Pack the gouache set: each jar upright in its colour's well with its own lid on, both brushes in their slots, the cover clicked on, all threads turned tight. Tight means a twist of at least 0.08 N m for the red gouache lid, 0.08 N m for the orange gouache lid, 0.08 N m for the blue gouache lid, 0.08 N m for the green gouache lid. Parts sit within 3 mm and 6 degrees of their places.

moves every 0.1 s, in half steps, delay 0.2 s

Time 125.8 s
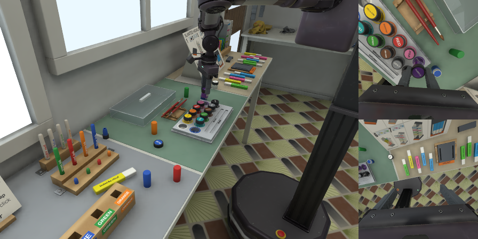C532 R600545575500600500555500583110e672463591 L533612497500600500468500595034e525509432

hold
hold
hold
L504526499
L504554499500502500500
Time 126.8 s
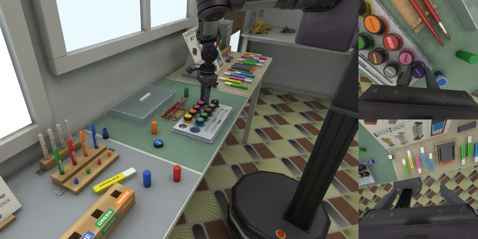C532 R599545575500600500555500583110e672463591 L533624498500600500469500595034e525515436

L501500499
hold
hold
hold
hold
L501464499
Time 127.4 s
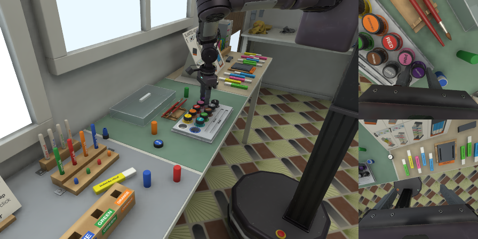C532 R599545575500600500555500583110e672463591 L534625498500600500469500595041e525515436

L501432499
L501436499
L505460506500500500504
L518480546500508500500e495492554
L534494591500518500507e494496603
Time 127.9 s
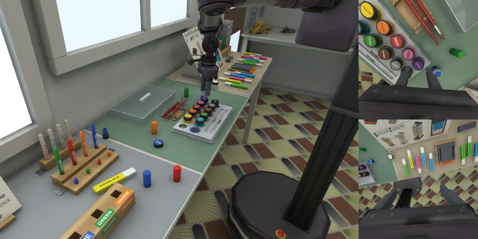C532 R600545575500600500555500583110e672463591 L534613498500600500469500595041e525511432

L543500612499524501500
L546502615499526501500
L546500612500528500500
L543500609501530499500
L543502609503528500500
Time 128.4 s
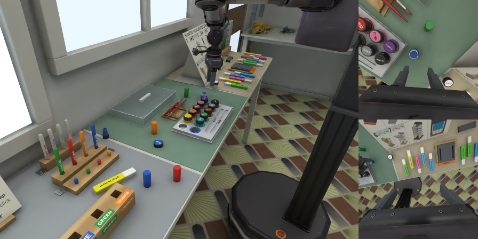C532 R599545575500600500555500583110e672463591 L543612524500600499488501599048e525511457

L539508602501524501500e552506607
L529516573501518501500
L517522542503512500500
L508516514
hold
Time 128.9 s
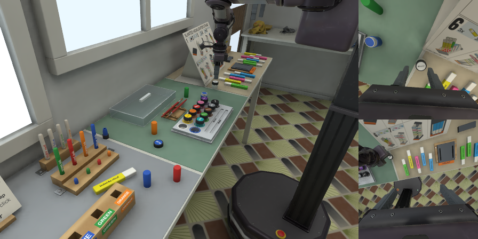C532 R600545575500600500555500583110e672463591 L553615550500600500510500599048e536513484

L499498496
L499498496500500500500
hold
L501502499
L501520499
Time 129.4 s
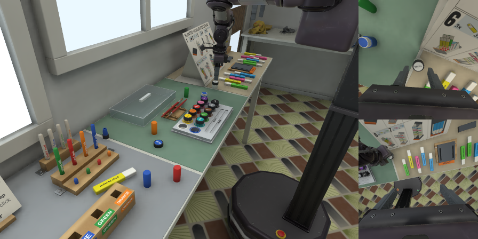C532 R600545575500600500555500583110e672463591 L553617551500600500512500599048e538514486

L500536497
L500538497
L500528497
L500514497
hold
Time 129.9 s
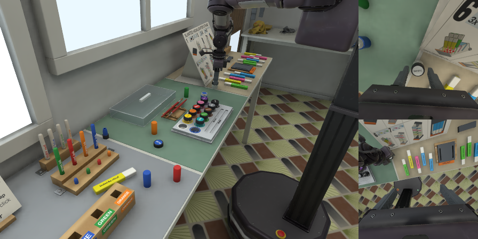C532 R600545575500600500555500583110e672463591 L553624551500600500512500599048e539518488

hold
L500498497500500500481
hold
hold
hold
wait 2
